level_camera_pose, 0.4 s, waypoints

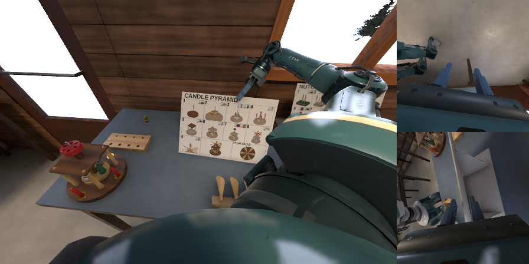R 177 287 523, -57 75 -34, 15 50 85, 30. L -550 263 -158, 1 100 0, -92 0 39, 51. Base. Head -40 43. Camera 548, 0 69 73, 100 0 0
R544572381443575466515550585030 L362566211501600500408500539051 B500500500 E500500

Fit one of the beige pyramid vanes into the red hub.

R548559383443575466515550585035
